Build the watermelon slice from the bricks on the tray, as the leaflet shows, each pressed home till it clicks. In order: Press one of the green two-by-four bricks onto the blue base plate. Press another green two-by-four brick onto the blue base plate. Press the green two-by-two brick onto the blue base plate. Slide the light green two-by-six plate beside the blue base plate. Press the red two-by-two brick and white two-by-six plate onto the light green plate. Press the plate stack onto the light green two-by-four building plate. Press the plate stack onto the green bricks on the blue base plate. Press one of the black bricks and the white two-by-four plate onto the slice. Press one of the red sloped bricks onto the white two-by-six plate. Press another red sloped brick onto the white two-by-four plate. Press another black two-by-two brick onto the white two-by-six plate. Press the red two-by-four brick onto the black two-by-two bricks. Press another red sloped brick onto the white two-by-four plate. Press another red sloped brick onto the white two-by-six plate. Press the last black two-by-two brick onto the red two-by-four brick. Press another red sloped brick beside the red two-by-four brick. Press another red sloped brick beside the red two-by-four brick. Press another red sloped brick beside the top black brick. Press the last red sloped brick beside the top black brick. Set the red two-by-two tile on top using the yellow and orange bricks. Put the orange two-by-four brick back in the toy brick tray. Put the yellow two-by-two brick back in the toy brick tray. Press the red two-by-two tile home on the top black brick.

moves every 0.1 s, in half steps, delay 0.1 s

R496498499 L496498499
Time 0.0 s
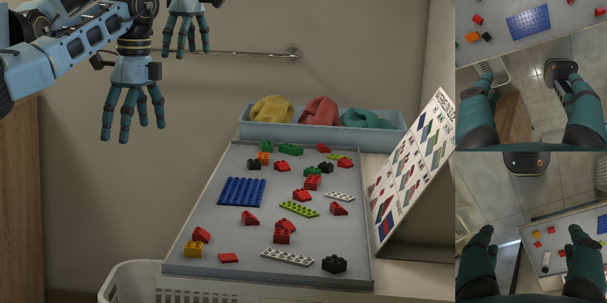C515 R457580584499600499541501591112t519434631i519566631m481566631r481434631e402556542 L474557686498600500458500409112t519566631i519434631m481434631r481566631e414522728

B502502501
B506509505
R500500500 B511517510
B517526514
B522534518
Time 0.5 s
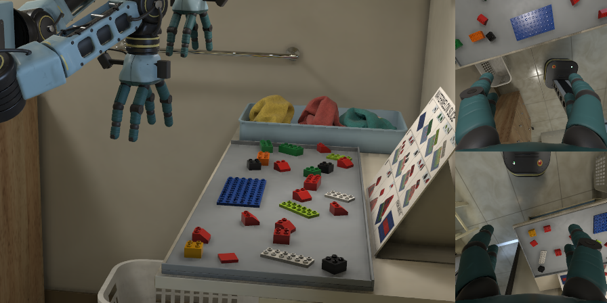C515 R463580589499600500539500592112t519434631i519566631m481566631r481434631e407556545 L477557692499600501460500408112t519566631i519434631m481434631r481566631e416522731

B526541522
B529546525
B532550527
B534554529
B536556531
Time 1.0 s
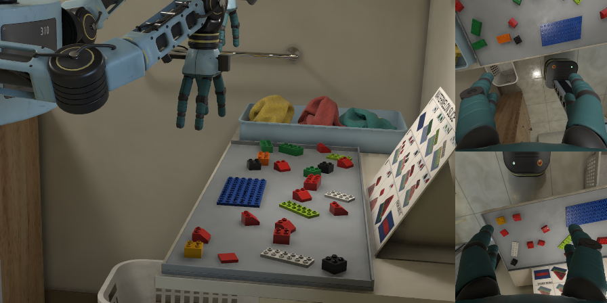C515 R490580617499600499531501595112t519434631i519566631m481566631r481434631e436556566 L495557720498600500469500405112t519566631i519434631m481434631r481566631e429522752

B536557531
B535556530
B534553529
B532549527
B528544524
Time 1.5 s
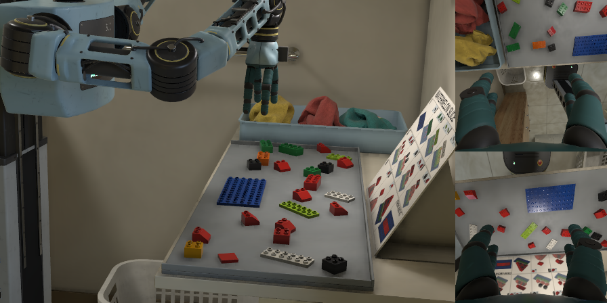C515 R520580655499600499520501598112t519434631i519566631m481566631r481434631e472556597 L513558758498600500480499402112t519566631i519434631m481434631r481566631e443522782

B524538521
B520531517
B516523513
B510515508
hold
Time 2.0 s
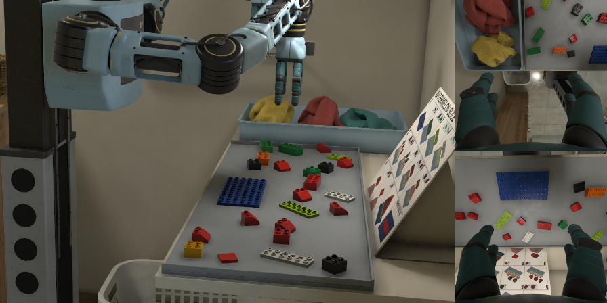C515 R535580678499600499513501599112t519434631i519566631m481566631r481434631e493556619 L521558781498600499487499401112t519566631i519434631m481434631r481566631e450522801

hold
hold
hold
hold
hold
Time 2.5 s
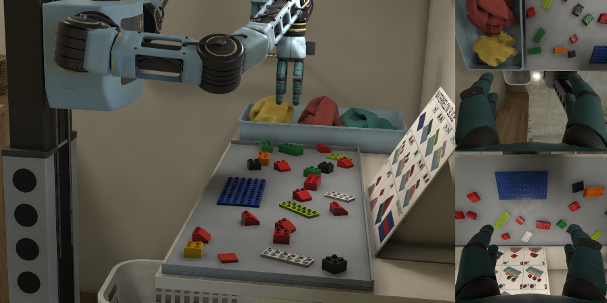C515 R534580678499600499513501599112t519434631i519566631m481566631r481434631e494556621 L521557780498600500487500401112t519566631i519434631m481434631r481566631e451522803

hold
hold
hold
hold
hold
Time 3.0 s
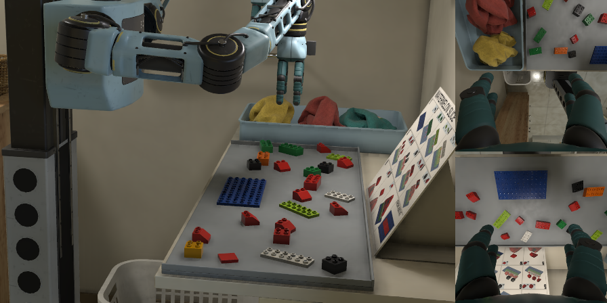C515 R535580678499600499513501599112t519434631i519566631m481566631r481434631e494556621 L521557781498600500487500401112t519566631i519434631m481434631r481566631e451522803

E499500
E484502
E456506
E422511
E396514
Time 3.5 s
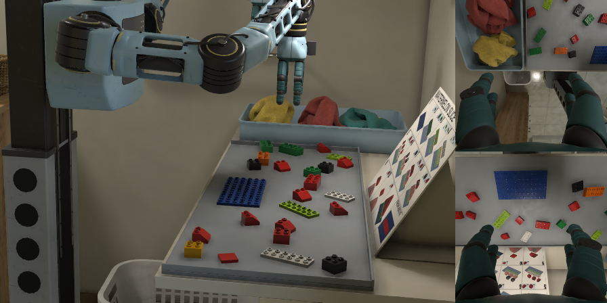C515 R535580678499600499513501599112t519434631i519566631m481566631r481434631e494556621 L521557781498600500487500401112t519566631i519434631m481434631r481566631e451522803

E387515
E396514
E423510
hold
hold
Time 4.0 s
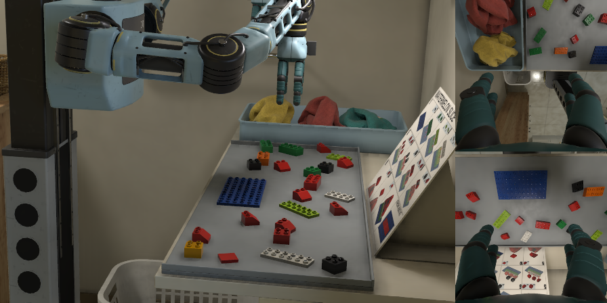C515 R535580678499600499513501599112t519434631i519566631m481566631r481434631e494556621 L521557781498600500487500401112t519566631i519434631m481434631r481566631e451522803

hold
hold
hold
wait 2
R510502485499500496500e500490488
R526504470499500490500e500478472
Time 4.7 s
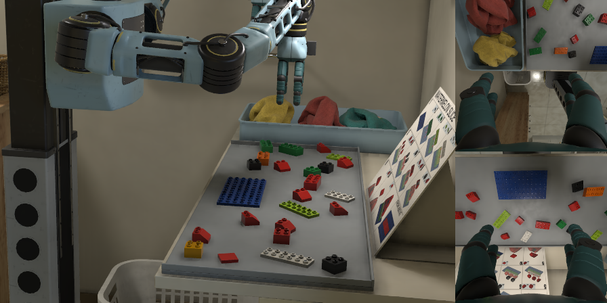C515 R535580678499600499513501599112t519434631i519566631m481566631r481434631e494556621 L521557781498600500487500401112t519566631i519434631m481434631r481566631e451522803

R549506447498500482500e498466452
R567508429497500476500e494458440
R580510415496500472500
R583510412496500470500
R585512412496500470500
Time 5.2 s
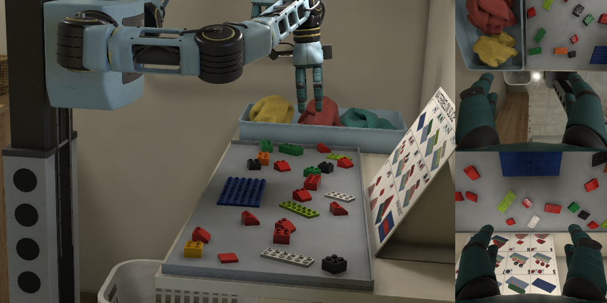C515 R547582666513599497513501599112t519434631i519566631m481566631r481434631e494550612 L521557781498600500487500401112t519566631i519434631m481434631r481566631e451521803

R587510412496500470500
R589512412496500470500e489500461
R587512414496500468500
R587512412496500468500
R581510415496500470500
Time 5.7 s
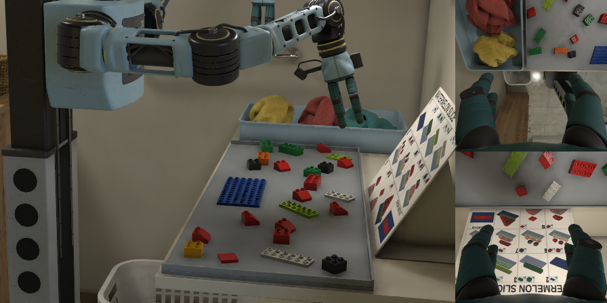C515 R567585648533594495513501599112t519434631i519566631m481566631r481434631e491550603 L521557781498600500487499401112t519566631i519434631m481434631r481566631e451522803

R569508428497500474500
R551506445497500478500
R530504466
R514502482
hold
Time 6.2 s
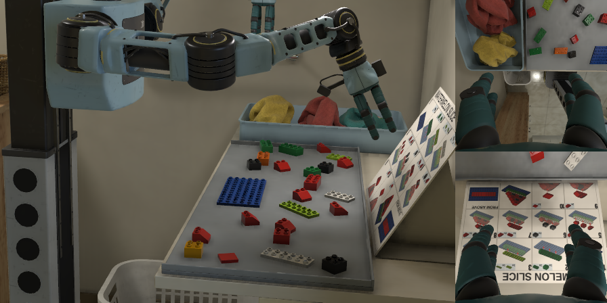C515 R579586636547588493513501599112t519434631i519566631m481566631r481434631e490552599 L521557781498600500487500401112t519566631i519434631m481434631r481566631e451522803

hold
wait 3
R496498499
R494498497
hold
hold
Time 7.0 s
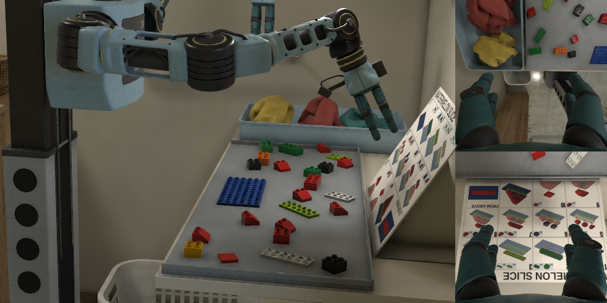C515 R579586636547588493513501599112t519434631i519566631m481566631r481434631e490552599 L521557781498600500487500401112t519566631i519434631m481434631r481566631e451522803

hold
R496504484
R492510467
R486516437
R481522414
R476528398
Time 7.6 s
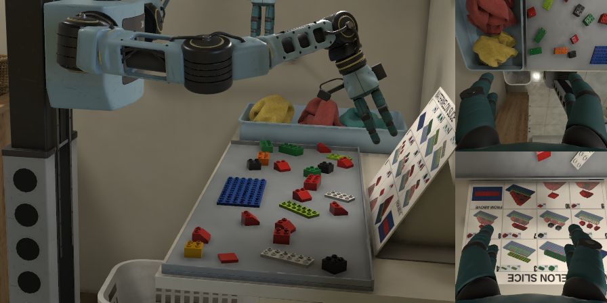C515 R578588632548588493513501599112t519434631i519566631m481566631r481434631e488553595 L521557781498600500487499401112t519566631i519434631m481434631r481566631e451522803

R476530392
R476530392
R476530396
R478524412
R483518434
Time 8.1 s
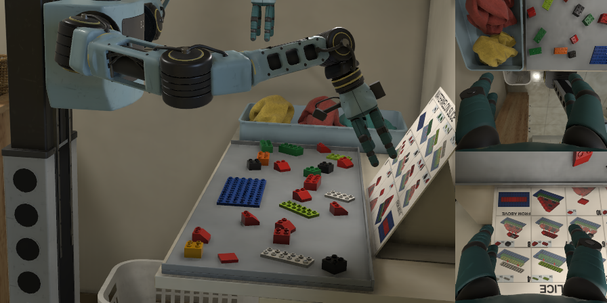C515 R574594610548588493513501599112t519434631i519566631m481566631r481434631e479557581 L521557781498600500487499401112t519566631i519434631m481434631r481566631e451522803

R489510461
hold
hold
R498500498
hold
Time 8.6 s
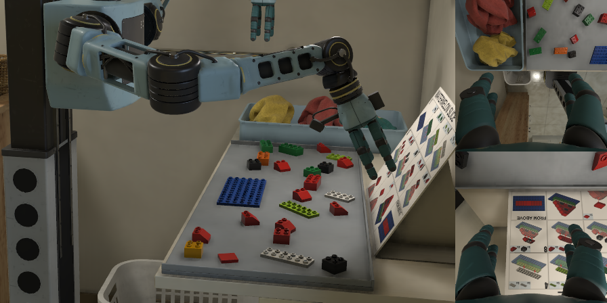C515 R572596602547588493513501599112t519434631i519566631m481566631r481434631e475558577 L521557781498600500487500401112t519566631i519434631m481434631r481566631e451522803

hold
L496500501
L497508508498500498500
L501522522496500499500
L505544536492500499500e494538515
L508568545490500497500
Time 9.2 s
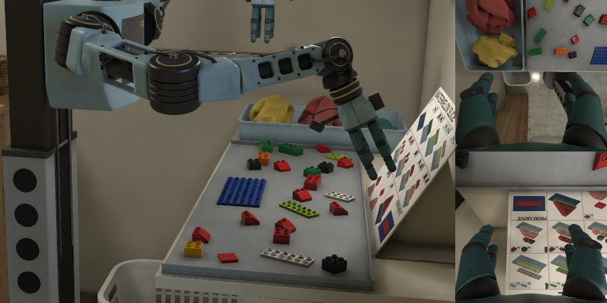C515 R572596601547588493513501599112t519434631i519566631m481566631r481434631e475558577 L521559783499600498487498401112t519566631i519434631m481434631r481566631e451524804

L514592545488506498500e501572522
L522614531486512500500e513590520
L532632510488522500500e530598514
L542640480492532501500
L552638451498542498500e564600494
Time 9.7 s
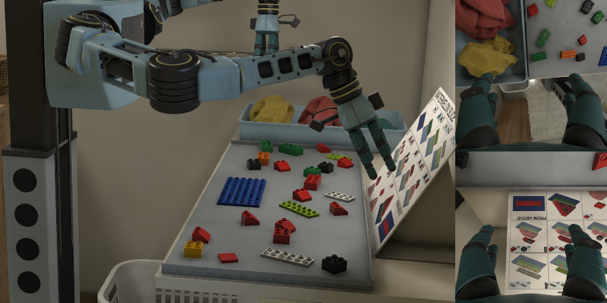C515 R572596602547588493513501599112t519434631i519566631m481566631r481434631e475558577 L526581790499599488479488403112t519566631i519434631m481434631r481566631e451539808

L559624428502550498500e580590481
L561606413507554495500e583564473
L561582409513554494500e586542464
L553558416517552492500e580522463
L543540432517544492500
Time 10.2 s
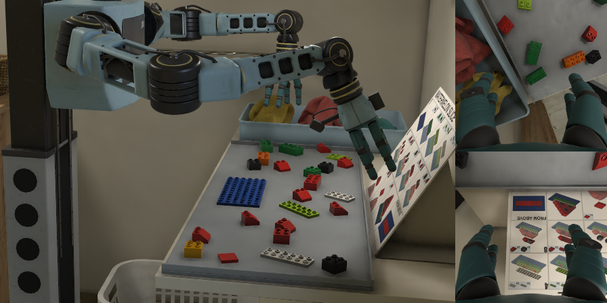C515 R572596602547588493513501599112t519434631i519566631m481566631r481434631e475558577 L539605775495600492447491416112t519566631i519434631m481434631r481566631e467556804

L532524449515534492500e549504473
L520512469509520495500
hold
L501502494502504498500
L498500498
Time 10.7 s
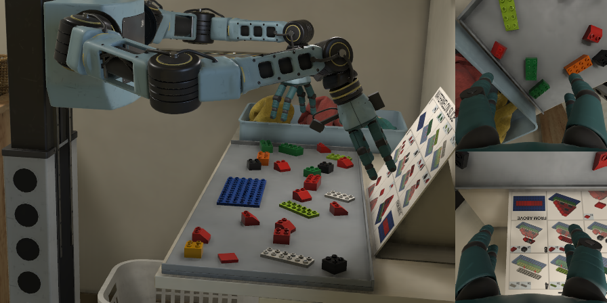C515 R572596601547588493513501599112t519434631i519566631m481566631r481434631e475558577 L545609767498600501432499427112t519566631i519434631m481434631r481566631e476557799

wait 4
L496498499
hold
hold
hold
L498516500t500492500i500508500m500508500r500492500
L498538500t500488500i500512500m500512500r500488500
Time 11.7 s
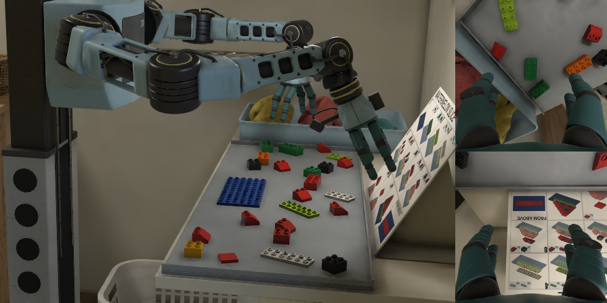C515 R572596601547588493513501599112t519434631i519566631m481566631r481434631e475558577 L545609767499600501431500427112t519566631i519434631m481434631r481566631e476557800

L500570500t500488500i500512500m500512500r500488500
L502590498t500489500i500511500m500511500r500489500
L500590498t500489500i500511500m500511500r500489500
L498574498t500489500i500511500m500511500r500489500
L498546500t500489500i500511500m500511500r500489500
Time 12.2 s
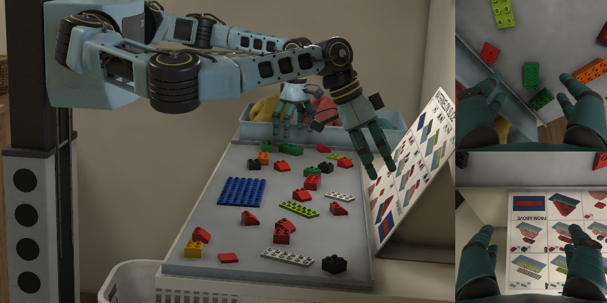C515 R572596601547588493513501599112t519434631i519566631m481566631r481434631e475558577 L545623767498600501431499427084t519549631i519449631m481449631r481551631e477561799

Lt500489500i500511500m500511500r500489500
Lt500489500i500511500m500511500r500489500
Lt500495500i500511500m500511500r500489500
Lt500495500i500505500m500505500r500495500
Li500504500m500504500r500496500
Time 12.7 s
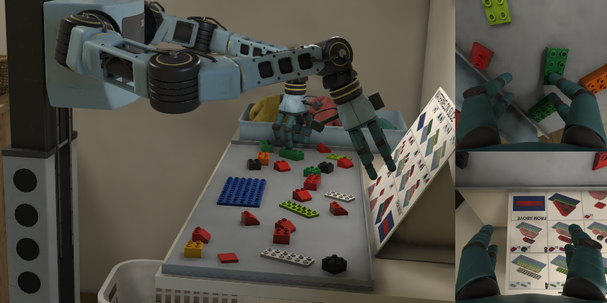C515 R572596601547588493513501599112t519434631i519566631m481566631r481434631e475558577 L545629767499600501431500427053t519534631i519464631m481464631r481536631e477562798

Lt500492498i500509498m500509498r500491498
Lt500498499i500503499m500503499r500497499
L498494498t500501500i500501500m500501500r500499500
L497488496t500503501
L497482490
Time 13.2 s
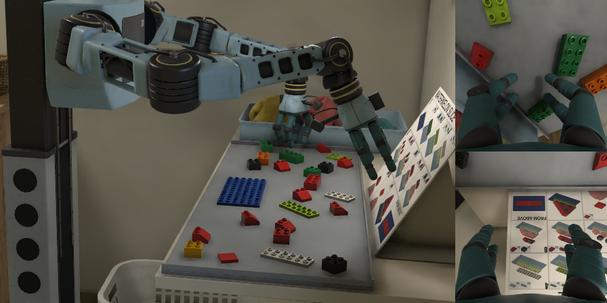C515 R572596601547588493513501599112t519434631i519566631m481566631r481434631e475558577 L545629767499600501431500427042t519529630i519471631m481471631r481529631e477562798

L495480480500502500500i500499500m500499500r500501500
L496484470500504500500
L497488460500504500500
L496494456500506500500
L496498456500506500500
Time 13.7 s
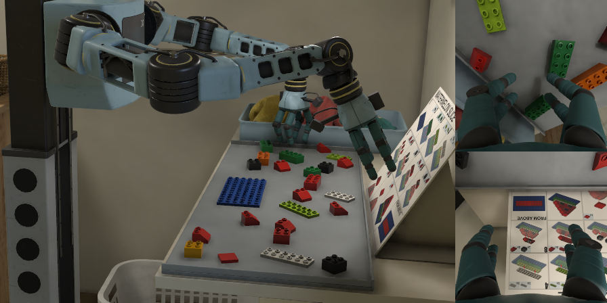C515 R572596601547588493513501599112t519434631i519566631m481566631r481434631e475558577 L545626763499600501430500428046t519531631i519469631m481469631r481531631e478562797

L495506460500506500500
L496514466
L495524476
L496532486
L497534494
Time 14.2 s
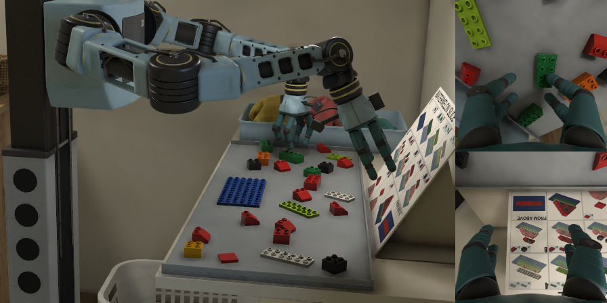C515 R572596601547588493513501599112t519434631i519566631m481566631r481434631e475558577 L545628755499600501428500431046t519531631i519469631m481469631r481531631e480564795

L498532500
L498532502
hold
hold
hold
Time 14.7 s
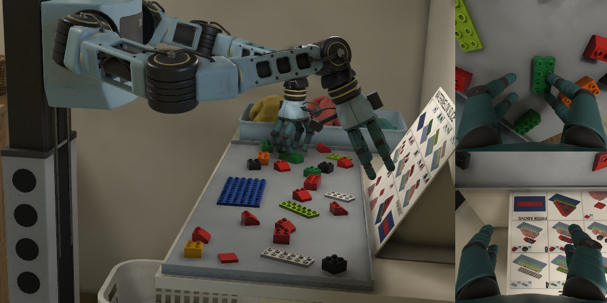C515 R571596601548588493513501599112t519434631i519566631m481566631r481434631e475558577 L544631754498600499428498431046t518531630i519469631m481469631r481532630e481565794

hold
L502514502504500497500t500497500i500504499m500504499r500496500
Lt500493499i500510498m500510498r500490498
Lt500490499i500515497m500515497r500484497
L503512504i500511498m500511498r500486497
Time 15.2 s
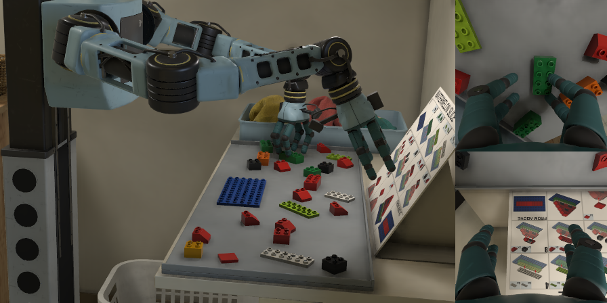C515 R572596601548588493513501599112t519434631i519566631m481566631r481434631e476558577 L544632754498600499427498432041t518532630i519474630m481474630r481530631e481566794

L504504503t500493500i500503500m500503500r500494499
L504494503t500496500i500496501m500496501r500502501
L504478503t500497501i500493502m500493502r500506502
L503464504t500498500i500493501m500493501r500506501
L498458502t500501501i500494501m500494501r500506501
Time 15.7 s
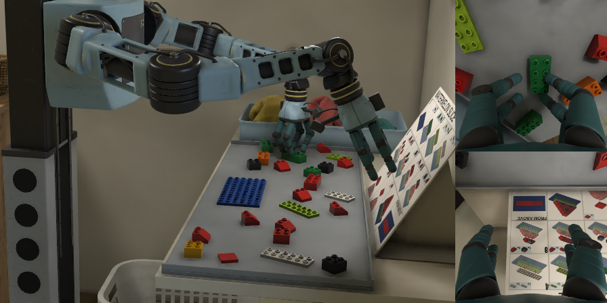C515 R573597601547588493513501599112t519434631i519566631m481566631r481434631e475558577 L545631755498600500427499431034t518528630i519477630m481477630r481523630e481565794

L496464501t500504501i500493501m500493501r500507501
L496476499i500494501m500494501
hold
hold
hold
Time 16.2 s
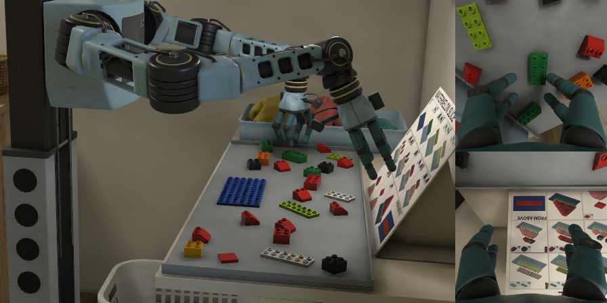C515 R572596601547588493513501599112t519434631i519566631m481566631r481434631e475558577 L545625755499600501427500431046t518531631i519470631m481470631r481530631e480563795

hold
L499498494
L500498488e513496492
L503500479500498500500
L505504473
L504506471
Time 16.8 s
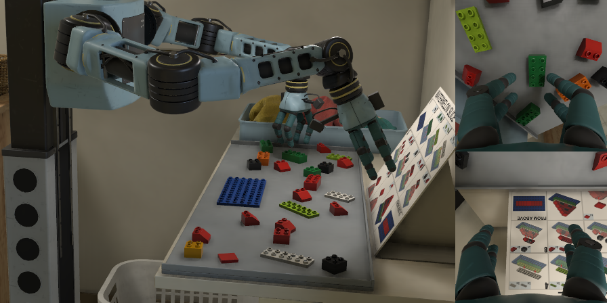C515 R572596601547588493513501599112t519434631i519566631m481566631r481434631e475558577 L545625753499600501428500431046t518531631i519469631m481469631r481530631e482563795

L505510473
L502512482
L499512490
L497508496
hold
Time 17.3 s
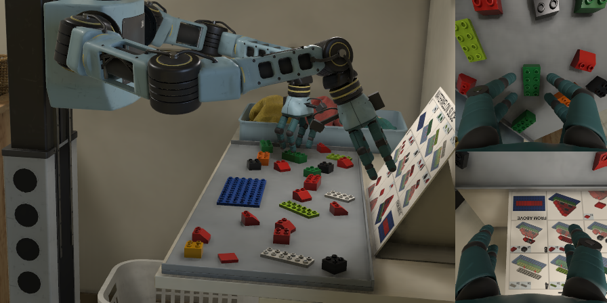C515 R572596601547588493513501599112t519434631i519566631m481566631r481434631e475558577 L546627748499600501428500431046t518531631i519469631m481469631r481530631e484564792

L498502500
hold
hold
hold
L498502500
L498506500
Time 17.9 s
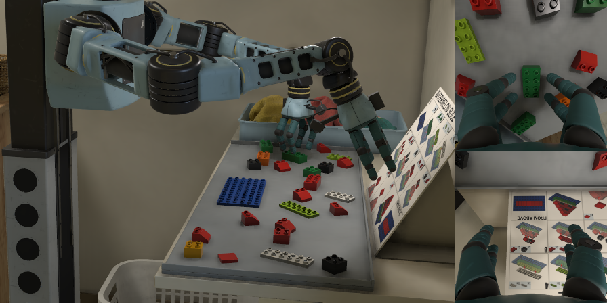C515 R572596601547588493513501599112t519434631i519566631m481566631r481434631e475558577 L546628748499600501428500431046t518531631i519469631m481469631r481530631e484565792

L498512500
L498518500
L498522500
L498524500
L498520500
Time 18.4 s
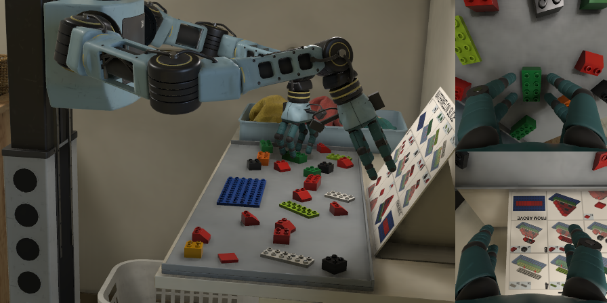C515 R572596601547588493513501599112t519434631i519566631m481566631r481434631e475558577 L546631748499600501428500431046t518531631i519469631m481469631r481530631e484566792

L496514501
hold
hold
L498500500
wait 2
Lt500495500i500505500m500505500r500495500
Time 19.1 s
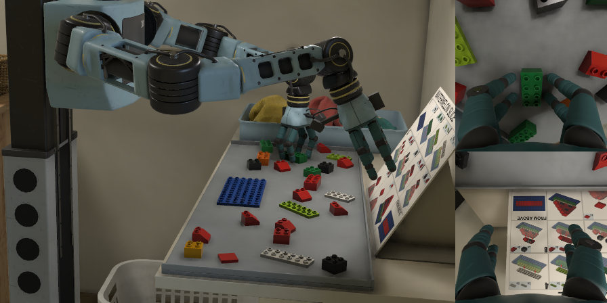C515 R572596601547588493513501599112t519434631i519566631m481566631r481434631e475558577 L546634749499600501428500431046t518531631i519469631m481469631r481530631e484566791

hold
Lt500494500i500505500m500505500
Lt500494500i500505500m500505500r500495500
Lt500494500i500505500m500505500r500495500
Lt500494500i500505500m500505500
Lt500494500i500505500m500505500r500495500
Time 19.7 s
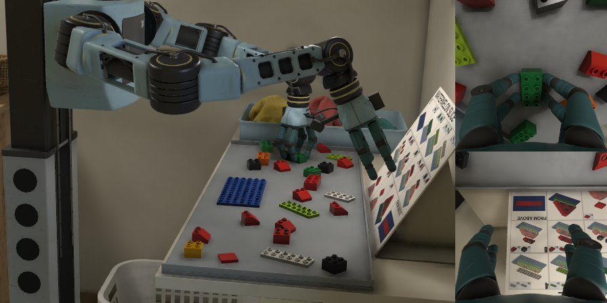C515 R572596601547588493513501599112t519434631i519566631m481566631r481434631e475558577 L546634749499600501428500431032t518523632i519476631m481476631r481524631e484566791

Lt500494500i500506500m500505500r500495500
Lt500493499m500506499
Lt500493499i500506499m500506499r500495500
Lt500497499i500507499m500506499r500494500
Li500503499
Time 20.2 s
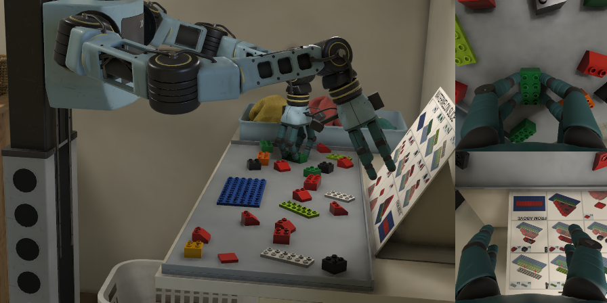C515 R572596601548588493513501599112t519434631i519566631m481566631r481434631e475558577 L546633749499600501428500431024t518518632i519478632m481479631r481521631e484566791

Lm500501499r500493499
Lt500492497i500511496m500509497r500489496
Lt500481492i500528488m500526488r500473487
L500500500t500472486i500541477m500540477r500461476
L500492500t500471484i500542473m500542474r500460473
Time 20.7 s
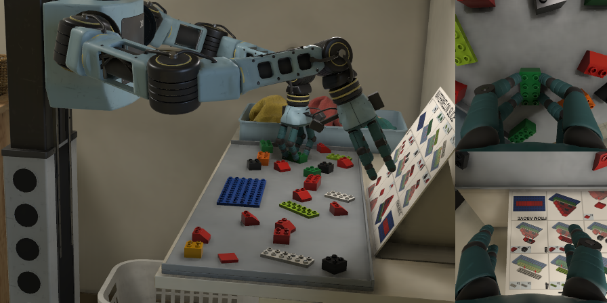C515 R572596601547588493513501599112t519434631i519566631m481566631r481434631e475558577 L546633749499600501428500430021t519517631i519480631m481480631r481517631e484566791

L498480500
L498470500
L496464501
L498464500
L498468498
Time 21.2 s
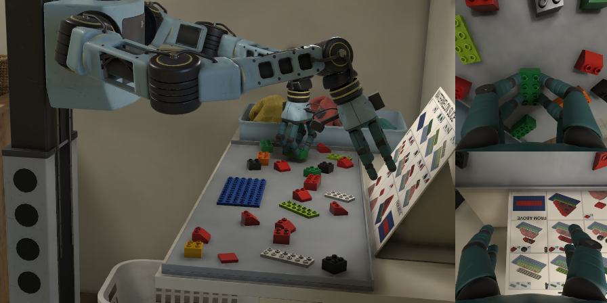C515 R572596601547588493513501599112t519434631i519566631m481566631r481434631e475558577 L546630749499600501428500431018t519515630i519481631m481482631r481516630e484565792

L500476498
L498484500
L498492500
L498496500
hold
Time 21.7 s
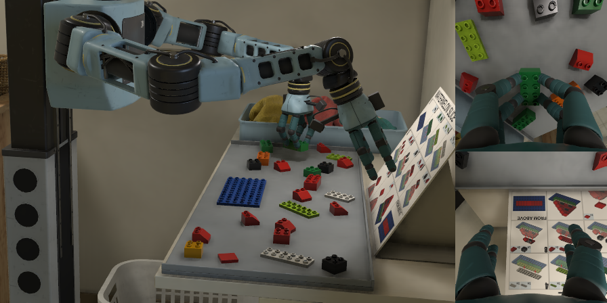C515 R572596601547588493513501599112t519434631i519566631m481566631r481434631e475558577 L546625749499600501428500431018t519515630i519481631m481482631r481516630e484564793

hold
L492490485500504500500
L484480470500512500500
L469474446500522500500
L458474425500532500500
L448480410500540500500
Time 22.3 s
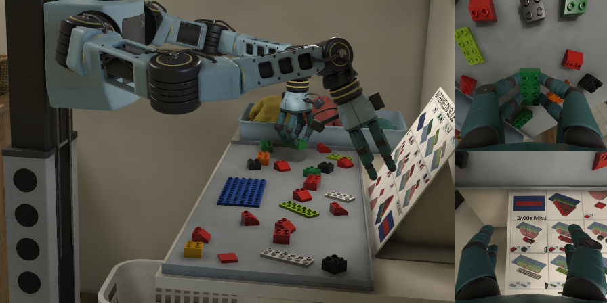C515 R572596601547588493513501599112t519434631i519566631m481566631r481434631e475558577 L544623745499600501424500435018t519515630i519481631m481482631r481516630e485564792

L443488405500544500500
L440494401500544500500
L440496401500544502500
L440498401500544502500
L440500401498546502500
